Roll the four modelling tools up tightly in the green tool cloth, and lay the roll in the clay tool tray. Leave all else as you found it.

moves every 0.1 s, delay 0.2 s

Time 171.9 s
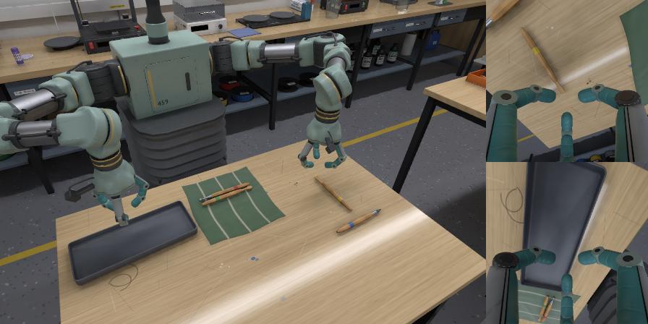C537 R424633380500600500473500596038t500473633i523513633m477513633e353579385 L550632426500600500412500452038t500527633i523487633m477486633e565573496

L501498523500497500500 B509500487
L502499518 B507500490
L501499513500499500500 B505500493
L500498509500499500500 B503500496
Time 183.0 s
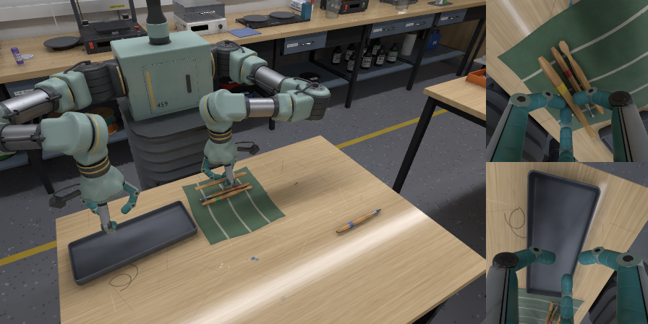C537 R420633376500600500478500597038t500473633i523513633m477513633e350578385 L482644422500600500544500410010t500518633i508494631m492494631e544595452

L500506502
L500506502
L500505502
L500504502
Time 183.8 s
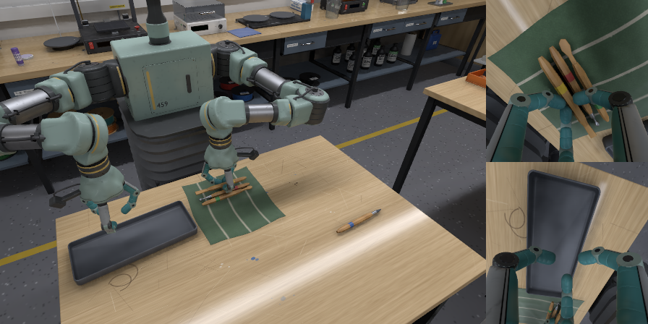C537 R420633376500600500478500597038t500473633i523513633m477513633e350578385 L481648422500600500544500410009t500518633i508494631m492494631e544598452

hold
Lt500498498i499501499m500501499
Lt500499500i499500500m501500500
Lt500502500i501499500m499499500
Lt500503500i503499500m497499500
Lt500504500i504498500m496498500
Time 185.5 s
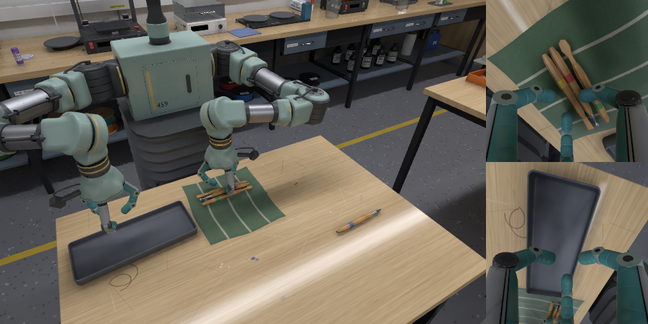C537 R420633376500600500478500597038t500473633i523513633m477513633e350578385 L482648422500600500544500410038t500528632i523487633m477486632e544598452

L500483501
L501475501
L505474500
L514478497500499500500
L523485494
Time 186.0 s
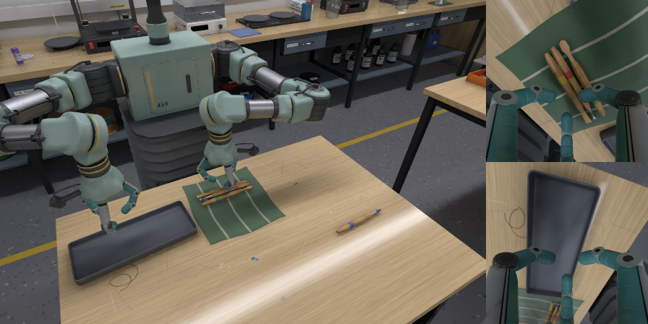C537 R420633376500600500478500597038t500473633i523513633m477513633e350578385 L482642422500600500544500410038t500528632i523487633m477486632e544592452

L530492491
L534496489
L536498488500499500500
L537498487
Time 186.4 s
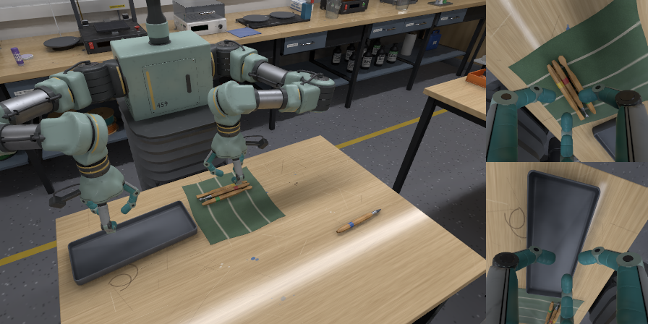C537 R420633376500600500478500597038t500473633i523513633m477513633e350578385 L490638419500600500545500411038t500528632i523487633m477486632e550588457

L539498487
L541498487
L542498486499499500500
L543499486
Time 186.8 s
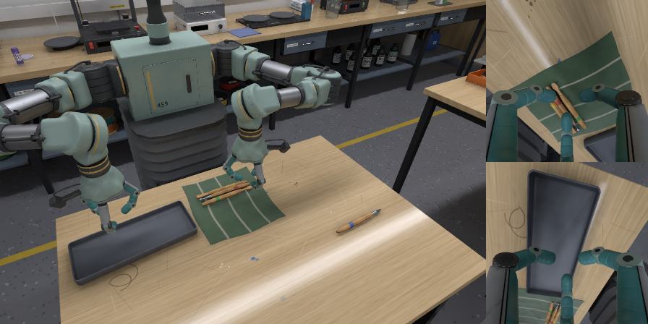C537 R420633376500600500478500597038t500473633i523513633m477513633e350578385 L504637414500600500546500411038t500528632i523487633m477486632e555586463

L543500486
L543500486500499499500
L542499486
L542498486
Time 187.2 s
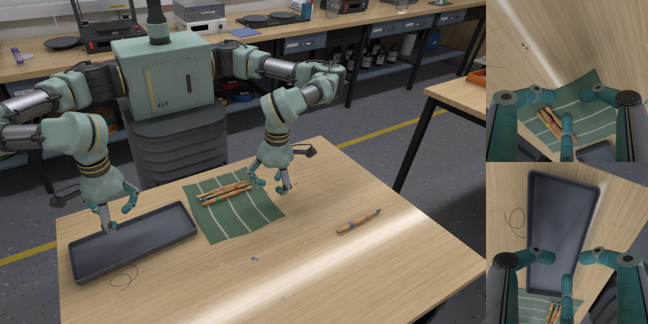C537 R420633376500600500478500597038t500473633i523513633m477513633e350578385 L521637408500600500547500412038t500528632i523487633m477486632e558584468

L542498486499499500500
L543499485
L542499485
L541499486
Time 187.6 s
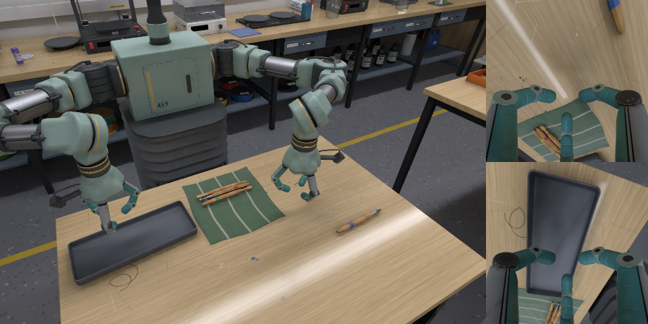C537 R420633376500600500478500597038t500473633i523513633m477513633e350578385 L537637402500600500548500412038t500528632i523487633m477486632e559582469

L540498487500499499500
L539498487
L536499488
L534499488
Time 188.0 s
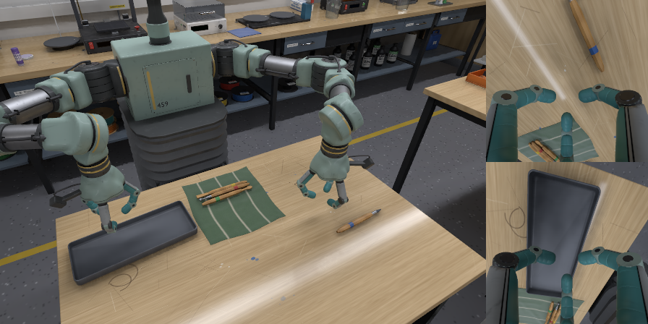C537 R420633376500600500478500597038t500473633i523513633m477513633e350578385 L552637396500600500549500413038t500528632i523487633m477486632e557581466

L533501489499499500500
L530504490
L522511493
L514518497
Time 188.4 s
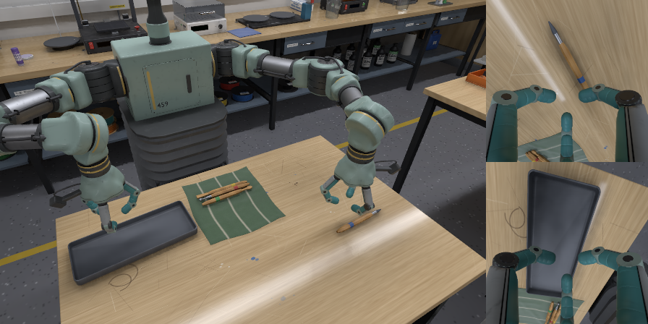C537 R420633376500600500478500597038t500473633i523513633m477513633e350578385 L566638391499600500549501413038t500528632i523487633m477486632e553581460

L507522500500499499500
L502520501
L499512501
hold
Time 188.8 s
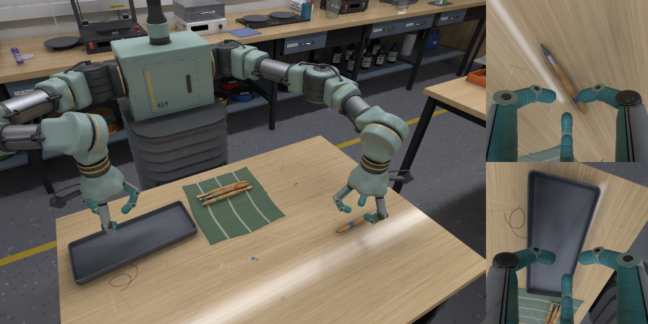C537 R420633376500600500478500597038t500473633i523513633m477513633e350578385 L571645390500600500550500413038t500528632i523487633m477486632e550585458

hold
L499499502
hold
hold
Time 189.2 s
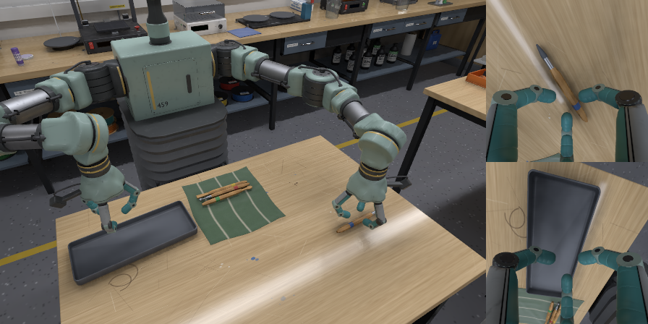C537 R420633376500600500478500597038t500473633i523513633m477513633e350578385 L571647389500600500550500413038t500528632i523487633m477486632e550586457

hold
hold
hold
L498498503
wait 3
L499501501
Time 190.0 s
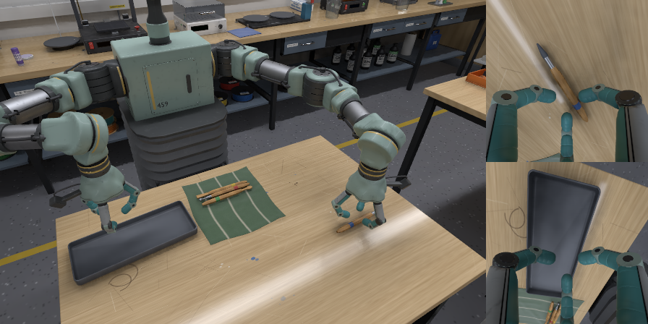C537 R420633376500600500478500597038t500473633i523513633m477513633e350578385 L571647390500600500550500414038t500528632i523487633m477486632e551586458

L499503501
L499506501
L499507502
L498507502
L498507502
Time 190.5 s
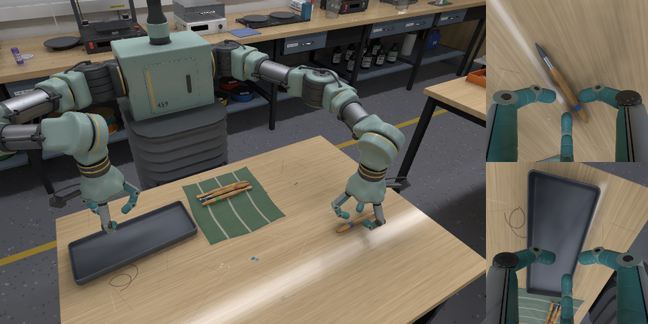C537 R420633376500600500478500597038t500473633i523513633m477513633e350578385 L570649389500600500550500413038t500528632i523487633m477486632e550587458

L498506501
L498505501
hold
hold
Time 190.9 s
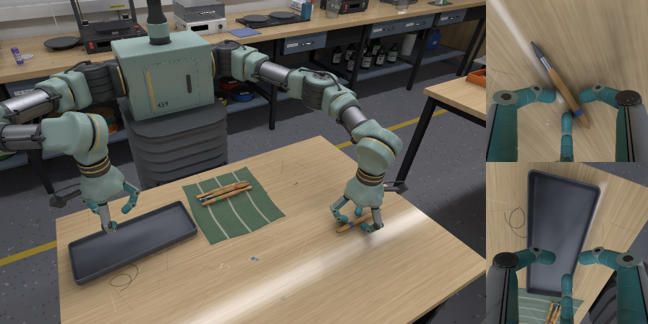C537 R420633376500600500478500597038t500473633i523513633m477513633e350578385 L570652389500600500550500413038t500528632i523487633m477486632e550589457

Li501500500
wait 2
Lt500495500i496502500m504502500
hold
Lt500495500m504502500
Lt500497500i496502500m504503500
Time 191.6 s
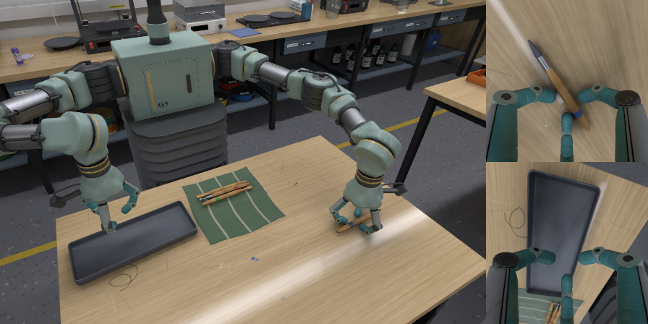C537 R420633376500600500478500597038t500473633i523513633m477513633e350578385 L570652389500600500550500413032t500524632i521488632m479488632e550589457

Lt500497500i496502500m504503500
Li496502500
Lt500497500i496502500m504502500
Lt500496500i496503500m504502500
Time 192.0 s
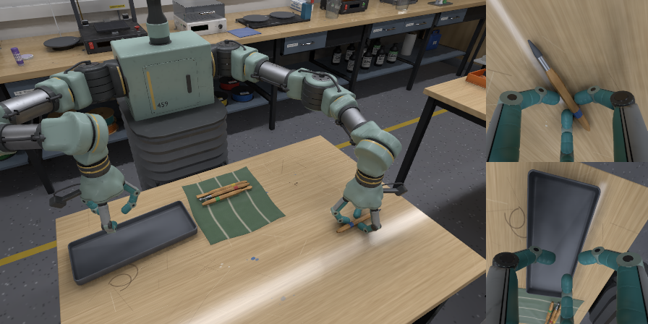C537 R420633376500600500478500597038t500473633i523513633m477513633e350578385 L570652389500600500550500413023t500520632i516490632m483491632e550589457

L500497502i496503500m504502500
L500493502t500501500i496503500m504502500
L499490502i501500500m504503500
L499488502m504503500
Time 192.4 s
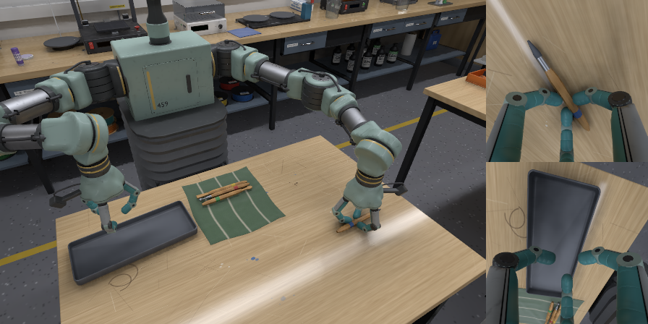C537 R420633376500600500478500597038t500473633i523513633m477513633e350578385 L570652389500600500550500413016t500518633i512492633m487492633e550589457

L499487503m504503500
L499487502t500498499i498502499m501501499
L499486502t500495498i494503497m502502497
L499483501m502502497
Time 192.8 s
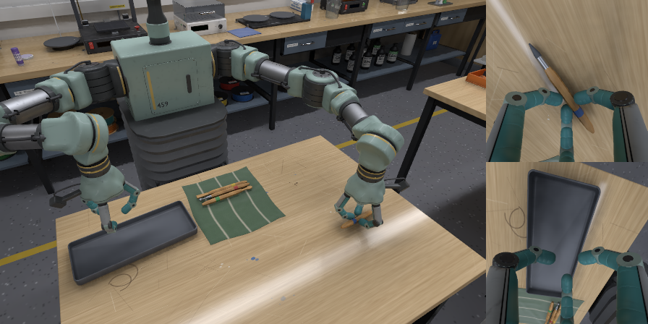C537 R420633376500600500478500597038t500473633i523513633m477513633e350578385 L570648389500600500550500414015t500520633i514492633m491494633e551586458

L497480502i496503498
L494477504500501500500m502503498
L488480506t500496498i499503499
L480485508e506496507
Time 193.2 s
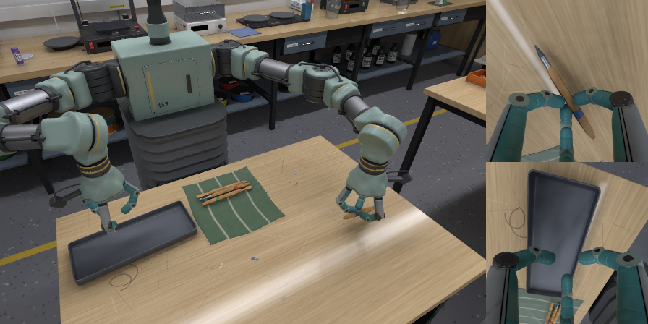C537 R420633376500600500478500597038t500473633i523513633m477513633e350578385 L569641389500600500550500413011t500518632i509493631m492494631e551582458

L473492510e508501509
L468495511e508503509
L466497511500501500500e507505510
L464498512e505503506
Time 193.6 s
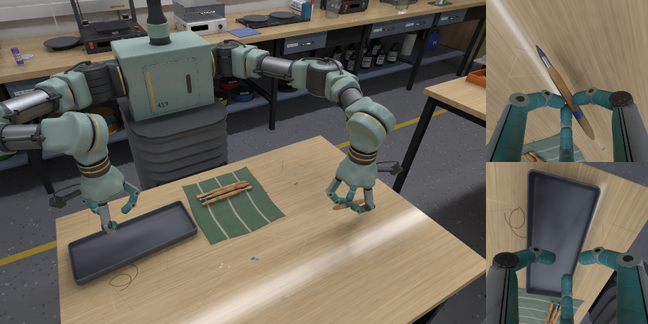C537 R420633376500600500478500597038t500473633i523513633m477513633e350579385 L560637392500600500549500413011t500518632i509493631m492494631e555581463

L463499512i500504499e504505506
L461499512e502505503
L461498512500501501500e501502502
L461499514m501504499e500503500
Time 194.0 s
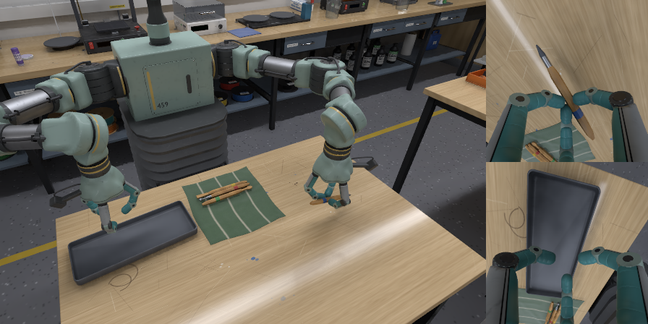C537 R420633376500600500478500597038t500473633i523513633m477513633e350578385 L546637396501600500549499413011t500518632i510493631m492494631e557582466

L460498514
L459497514
L459498513500501500500
L459498513
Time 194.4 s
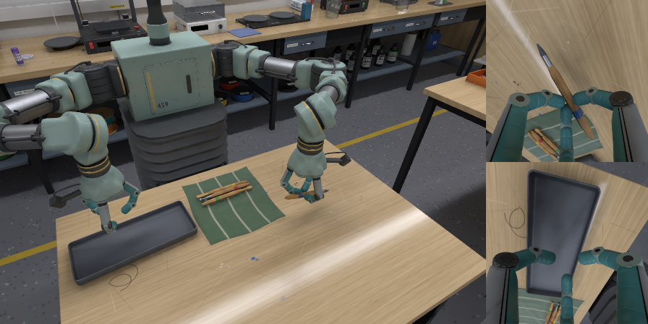C537 R420633376500600500478500597038t500473633i523513633m477513633e350578385 L531637401500600500548499412010t500518632i510493632m492494632e557583466

L459498513
L459498514501501501500
L459498513
L460499513
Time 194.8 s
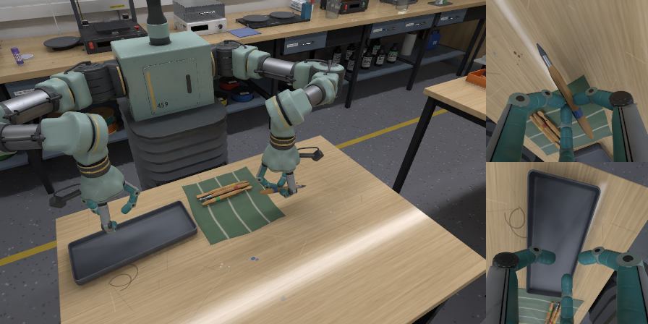C537 R420633376500600500478500597038t500473633i523513633m477513633e350579385 L516636405501600500547499412010t500518632i510493632m492494632e555584463

L461499512500501500500
L462498512
L463498511
L465498511i501504499
